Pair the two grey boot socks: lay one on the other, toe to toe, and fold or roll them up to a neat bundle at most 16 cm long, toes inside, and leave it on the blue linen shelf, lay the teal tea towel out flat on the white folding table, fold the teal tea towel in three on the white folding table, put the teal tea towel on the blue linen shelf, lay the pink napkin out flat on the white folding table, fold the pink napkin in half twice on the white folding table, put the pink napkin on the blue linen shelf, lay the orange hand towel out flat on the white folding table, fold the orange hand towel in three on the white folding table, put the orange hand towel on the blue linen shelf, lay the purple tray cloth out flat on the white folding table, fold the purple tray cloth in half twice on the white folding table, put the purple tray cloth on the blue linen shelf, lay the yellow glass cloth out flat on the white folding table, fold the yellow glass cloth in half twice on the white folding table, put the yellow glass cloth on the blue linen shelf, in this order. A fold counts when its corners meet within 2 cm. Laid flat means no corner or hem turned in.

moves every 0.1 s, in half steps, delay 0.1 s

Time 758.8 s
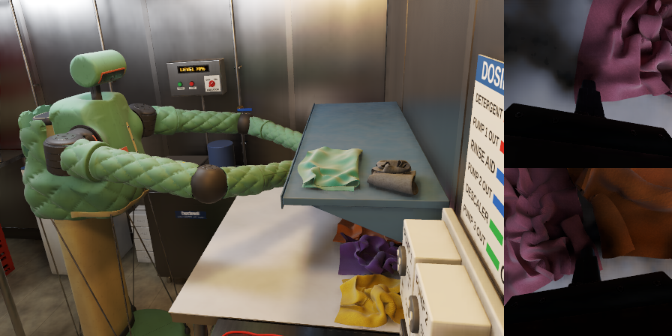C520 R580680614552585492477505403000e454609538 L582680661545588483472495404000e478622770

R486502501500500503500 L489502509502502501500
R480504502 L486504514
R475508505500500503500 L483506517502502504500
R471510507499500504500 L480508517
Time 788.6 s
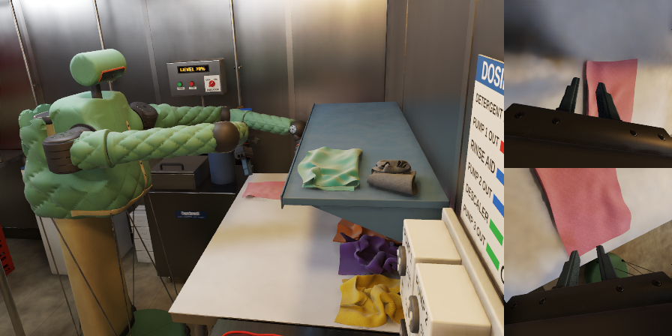C520 R483668699513589457465463414029e463592600 L555670695518587454461463416029e450618804

R493480444521514500504 L480484520516512493504
R491482443521516500500 L479484519515514492500
R490484447518518500503 L479482519515514492503
R492488451516518500500 L479484516512514492500
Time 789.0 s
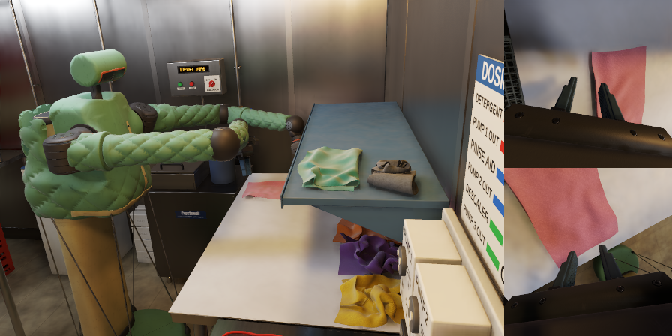C520 R482664688510595470456477413037e464593579 L551666699519591462452475416037e448614807

R492490457516518500503 L478486510511516493503
R495492459513518500500 L478488507510518495500
R499494457510520501500 L478486505510518495500
R507494458512522502500 L476488506508518497500
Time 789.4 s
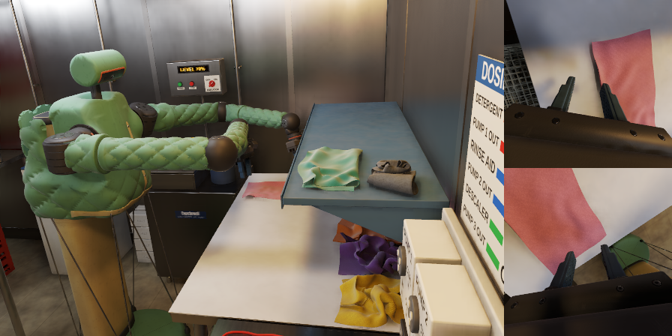C520 R481662678506598480444487418043e462596564 L547664702520593468441485421043e446612809

R511492454512522502505 L475488505508520497505
R512492452512524502500 L476486503508522497500
R513492454512526502500 L475484505508524497500
R515492455512528502500 L474486506508526497500
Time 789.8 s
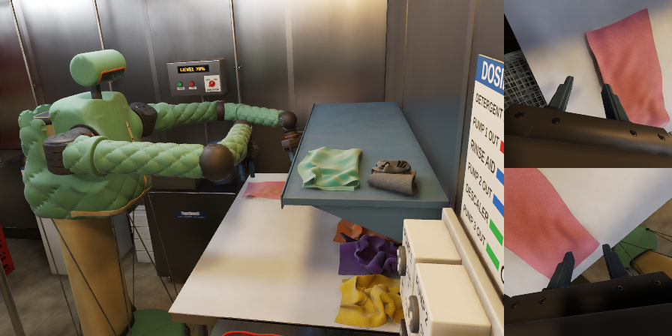C520 R484661668503599488431493428048e459599551 L542662703518594471429492430048e444611810

R516494456512528502504 L474490506507526498504
R521494457512528502500 L474492506507526498500
R522494461510528501500 L476490503505526497500
R526494464510528501500 L479490503505526497500
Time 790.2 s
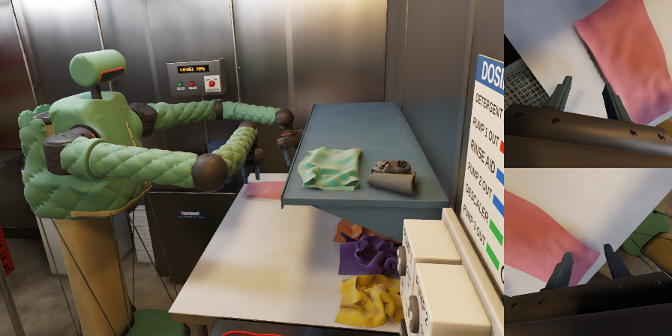C520 R488661659499600496417497444052e455602539 L537660705514595473417497445052e442609812

R526496470509528502503 L480492504505526497503
R525496477510526503500 L482494503504526498500
R524496481512526502500 L483496501503526500500
R524498487510528501500 L484496500503528500500
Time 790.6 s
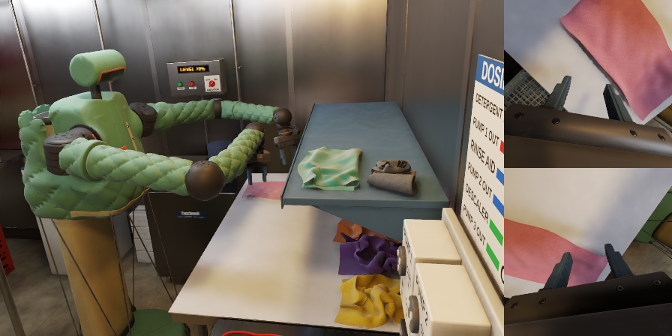C520 R494660653497600504408499462055e452605532 L533659706511596474408500462055e441609813

R526500491509526502500 L485498495502528501500
R528502495510528503500 L484502491502528501500e515504489
R529504496512530502504 L485504487501528498504
R531506498513530500500 L485506484501530498500
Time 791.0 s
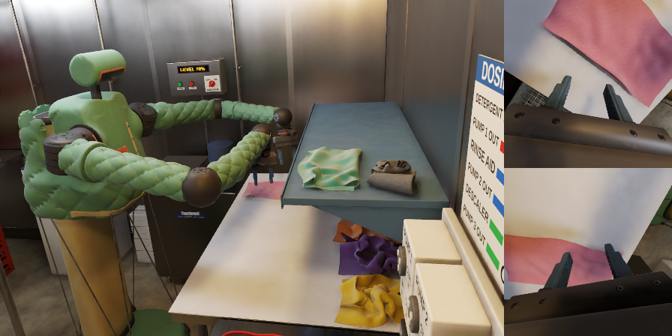C520 R501661650497599512402499482055e450609529 L530660705505596473402500483055e441609813

R531506498511530499500 L480510483502530501500
R533506499511528499500 L480510483502528501500
R530508502513526498500 L482510482500526500500
R526508501510524498500 L483508483500524500500
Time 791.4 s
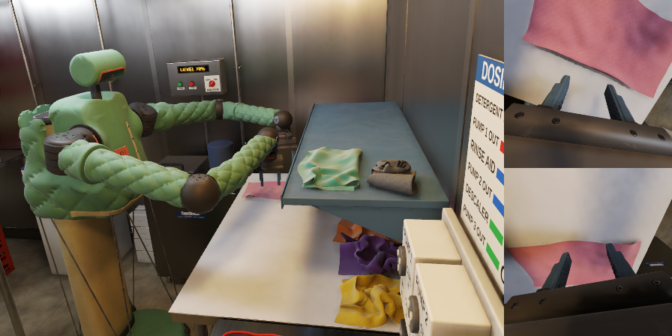C520 R508663650500598521400499504059e448613527 L527662702499596474400500504059e443610811

R521506500507520498500 L486504483500520500500
R513502500507514498504 L490502487501514498500
R506500500504510498500 L492500491501508498504
R501498498 L494498495500504500500
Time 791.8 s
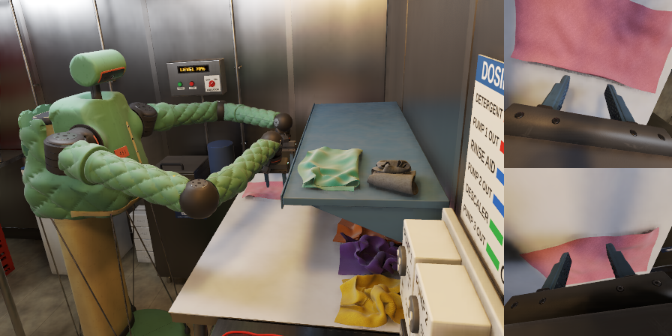C520 R513665651505596527402500519059e447617526 L525664699496597474402501520059e445611810

R500498500501500498497
hold
R496496499500500500500 L497496500500500500497
R496496499
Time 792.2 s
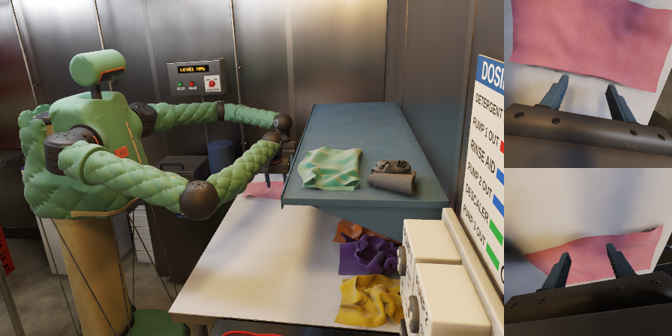C520 R514665651506596527402500521060e447618526 L524665698495597474402501521063e445612809

L498496499
L498496499500500500507
R498496499
hold
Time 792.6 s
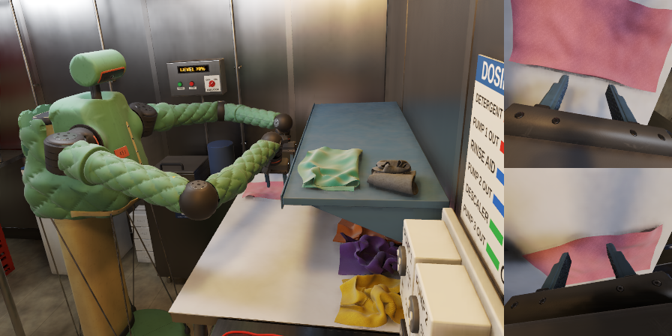C520 R514665651506596527402500521060e447617526 L524665698495596474402500521063e445612809

hold
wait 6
R498502506 L495500493
R500506513503500500503 L495504488497498500503
R502512523506498500500 L491510482494498500500
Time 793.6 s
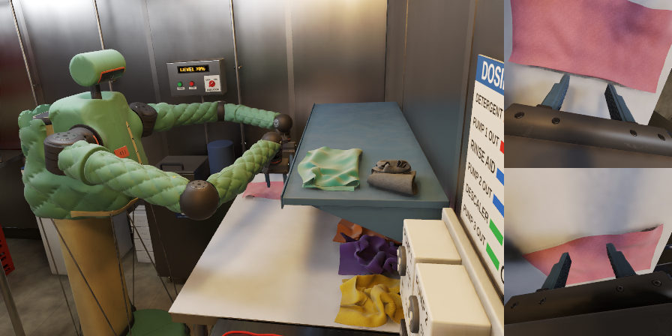C520 R514666652506596527402500521060e447618527 L524665698495596474402500521060e446612809

R502516528507496498496 L487514478493498502496
R502520531505496497500 L487518476493498502500
R504522532505498497495 L488522477493498502494
R504524529506498500500 L490522478494498500500
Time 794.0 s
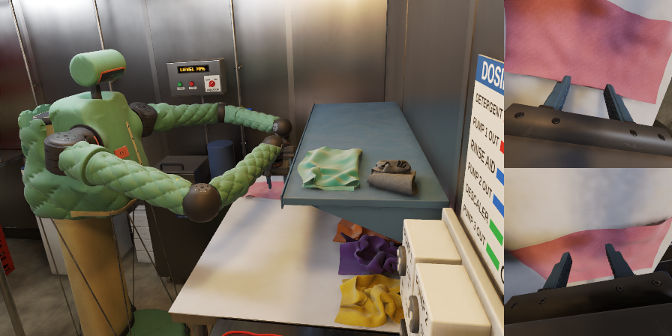C520 R515670658506595532402500519055e448621530 L522669693494595469402500520055e446614809

R503526524 L493520481497498500500
R500526516501500498500 L495524485e513512488
R496528507 L495528490
R496526502 L497524495
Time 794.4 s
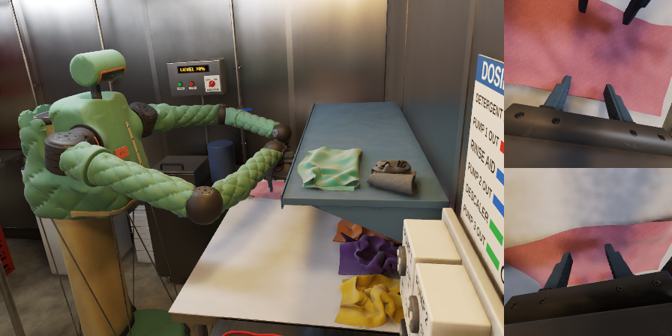C520 R516676663506594534402500518055e449626535 L521675690494594467402500519055e447616808

R499518502 L497518495
R499508502 L497508497
hold
hold
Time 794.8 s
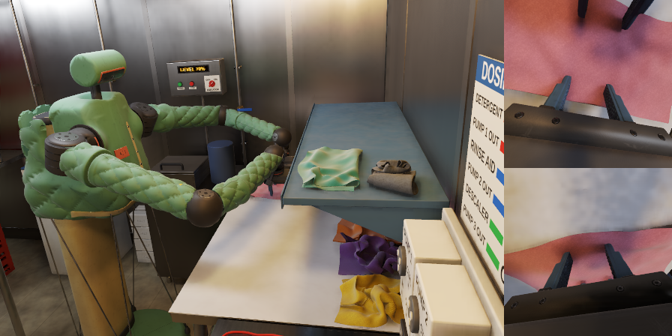C520 R516680664506594534402500518055e449628536 L521679689494594467402500519055e447617807

R497496497
hold
hold
R497498500 L497500497
R499502502 L497504497
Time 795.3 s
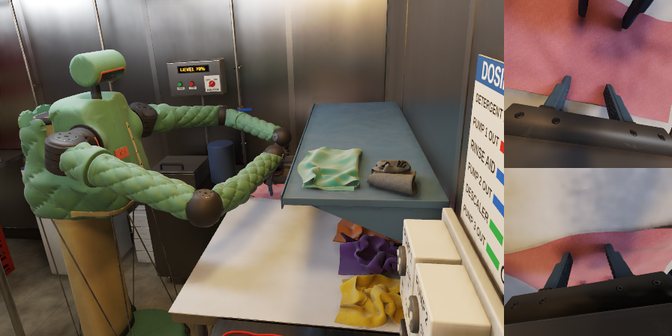C520 R516680663506594534402500518055e449628535 L521679689494594467402500519055e447617807

R499506502 L497506497
R499506502 L498506496
R496508502 L497506495
L497506495
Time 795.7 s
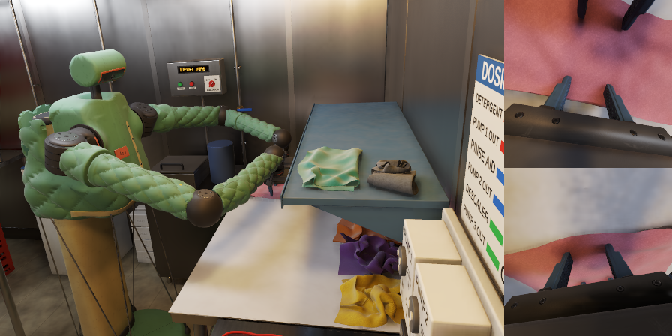C520 R516681664506594534402500518055e449629536 L521681689494594467402500519055e447618807

R497508500 L498508496
hold
hold
hold
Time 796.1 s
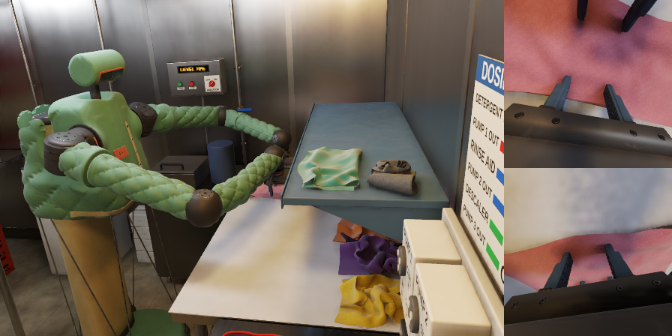C520 R516681664506594534402500518055e449629536 L521681688494594467402500519055e448618806

hold
hold
L497506497
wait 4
R497508500500500500492 L497506497500500500492
hold
hold
hold
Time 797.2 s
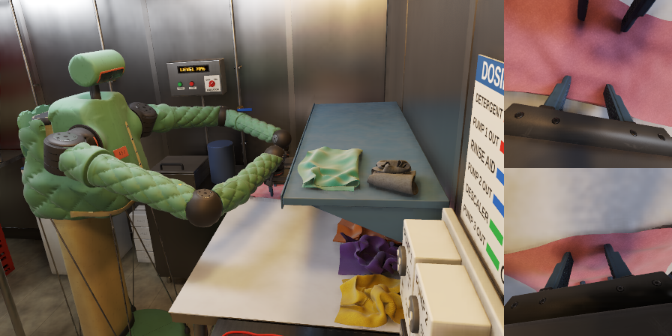C520 R516681664506594534402500518047e449629536 L521681688494594467402500519054e448618806

R496506499
hold
R497508500500500500496 L497508497500500500495
hold
L497506497
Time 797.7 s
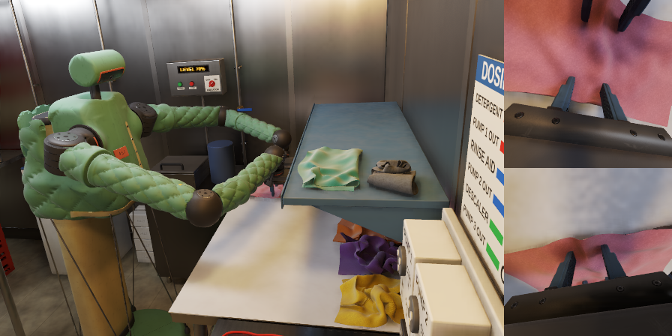C520 R516681664506594534402500518043e449629536 L521681688494594467402500519043e448618806

hold
R496508499500500500493 L497506497500500500494
L497508497
hold
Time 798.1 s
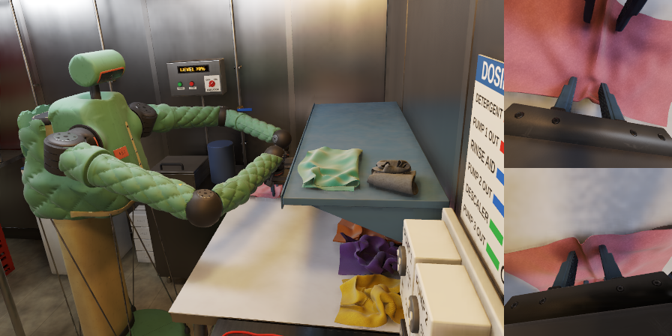C520 R516681664506594534402500518037e449629536 L521681688494594467402500519037e448618806

hold
R497508500500500500495 L496506499500500500494
hold
R496508499 L498508499
hold
R496508499500500500494 L497508497500500500494
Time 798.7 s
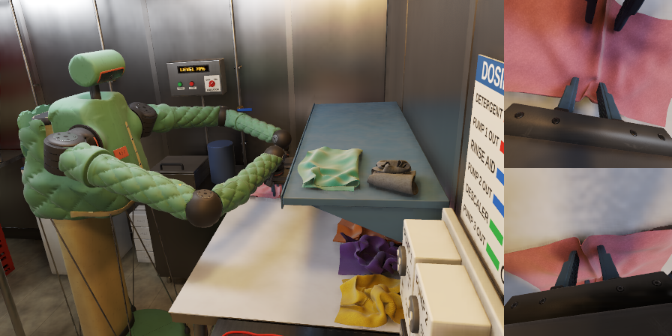C520 R516681664507594534402500518032e449629536 L521681688494594467402500519031e448618806

hold
hold
hold
R497508500499500502494 L496506499500500500494
hold
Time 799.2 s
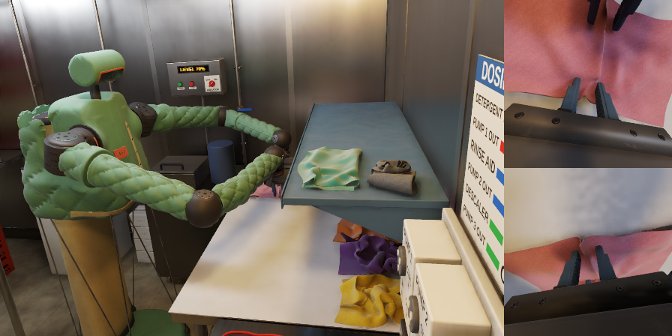C520 R516681664507594534402500518021e449629536 L521681688494594467402500519021e448618806

L498508499
hold
R497508497500500500494 L497508497500500500495
hold
R496510499
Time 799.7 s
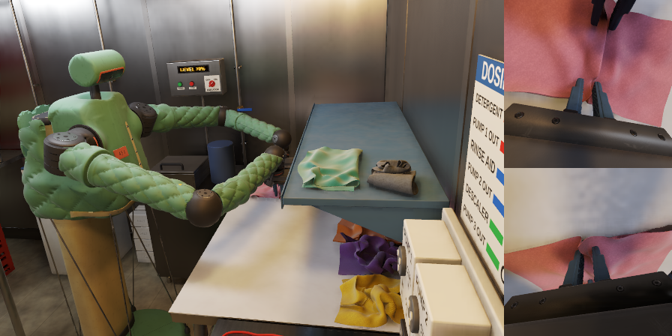C520 R516681664506594534402500518016e449629537 L521681688494594466402500519016e448618806

hold
R496508499500500500494 L497506500502500501494
L497508500
hold
hold
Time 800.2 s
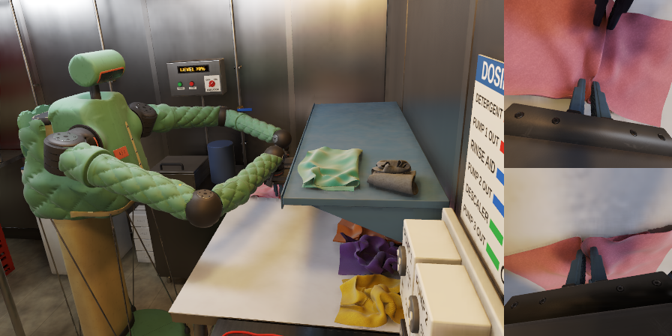C520 R516681664506594534402500518010e449629536 L521681688494594466402500519011e448618806

R497510497499500502497 L496508499500500500496
hold
R496508499498500499503
L496508499502500501503
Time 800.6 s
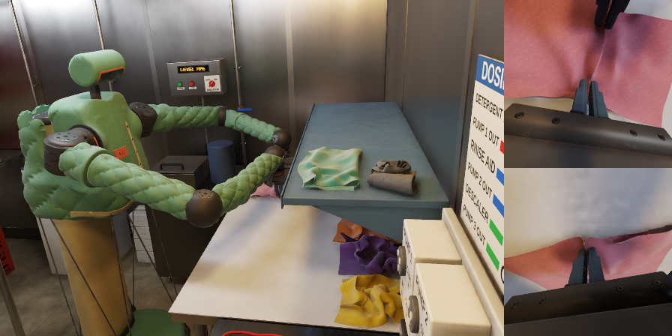C520 R516681664506594534402500518005e449629536 L521681688494594466402500519005e447618806

R496510499500500500495 L496508499502500501495
hold
R496508499
hold
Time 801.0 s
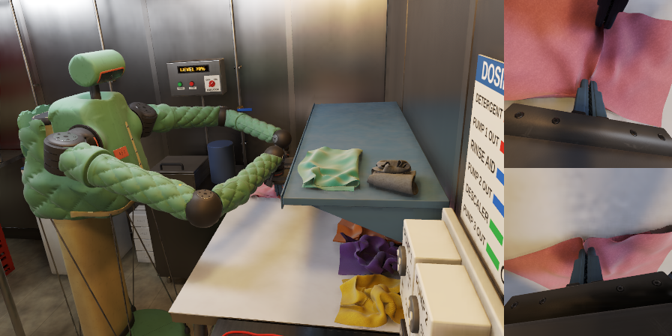C520 R516681664507594534402500518002e449629536 L521681688494594466402500519002e448618806

hold
hold
R496510499
hold
R496508499
R496508499499500502500
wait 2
R496504499 L496502499
R496498499 L497496500
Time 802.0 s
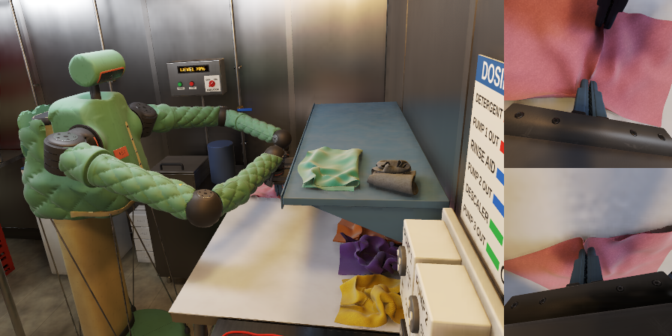C520 R516681664507594534402500518002e449629536 L521681688494594466402500519002e448618806

R496486499 L498486499
R497474497 L497476497
R497468497 L494466498
R496468499 L494466498
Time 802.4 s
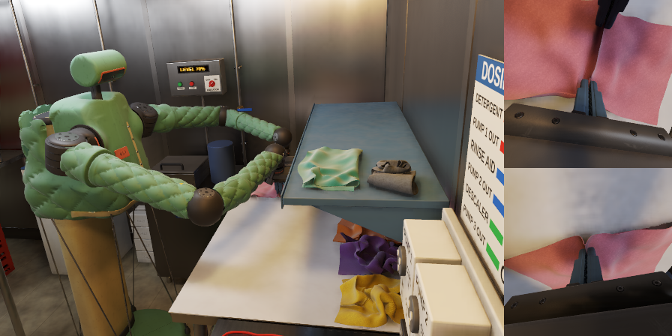C520 R517678664506594534402500518002e449628536 L521678688493594467402499519002e448618806

R497476500 L496474499
R498484499 L498484499
hold
R500496497
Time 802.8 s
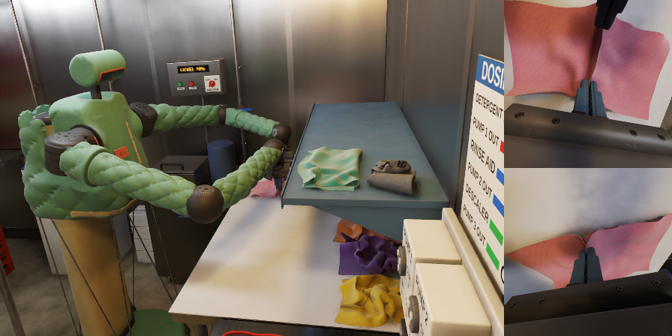C520 R516674664506594534402500518002e450625536 L521673688493594467402500519002e448616807

hold
hold
L497496500
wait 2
L497498500
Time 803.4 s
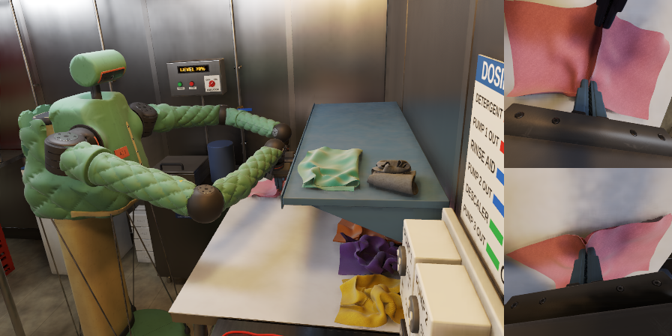C520 R517674664506594534402500518002e450625536 L521673688493594467402500519002e448616807

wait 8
R496498502501500498500
R496498505503500500500 L498500499498500499500
R499500510506500500500 L497502497
R501502514507500498500 L497502497497500500500
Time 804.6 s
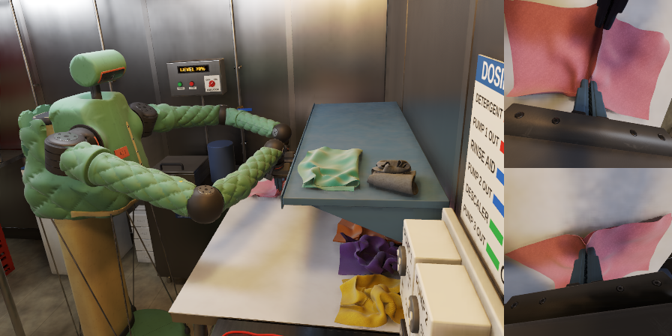C520 R516674665506594535402500518002e450626536 L521674688493594466402500519002e447616807

R501504514508500497500 L497504497496500502500
R501504514508500497500 L497504500494500500500
R501506511507500498500 L496506499
R499508510506500500500 L496508499
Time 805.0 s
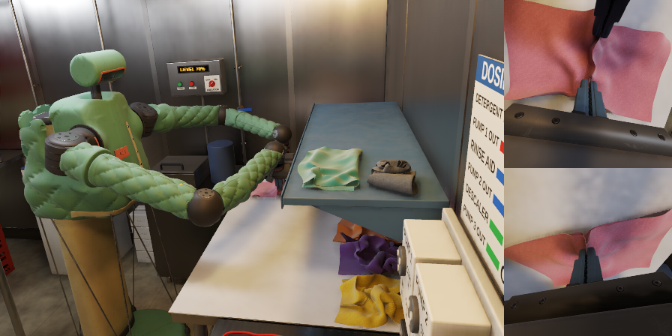C520 R517676668508591540402500518002e449629537 L521675688493593464402500519002e446617808

R499512510506500500500 L497512497497498500500
R497512510507500498500 L497514497
R496510507 L497510500
R496506505503500500514 L497504500
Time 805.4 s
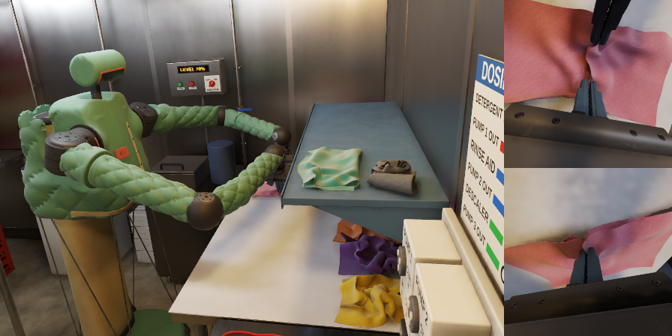C520 R518679670508590544402500518002e448632538 L521678688493592462402500518002e446618808

R497502503503500500507 L497500500
hold
L498498499
R497496497500500500497
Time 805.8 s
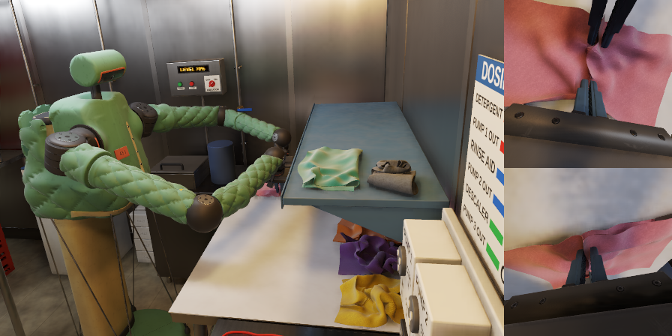C520 R518680671508589545402500518008e448634538 L521679689493592462402500518002e446618808

hold
R497496500498500499506
hold
hold
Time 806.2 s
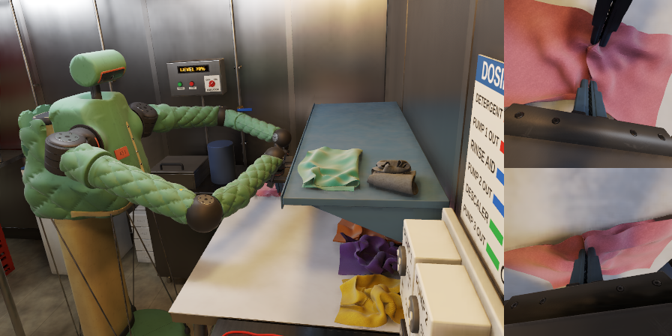C520 R518680671508589545402500518002e448634538 L521680689493592462402500518002e446618808

R497498497
hold
hold
hold
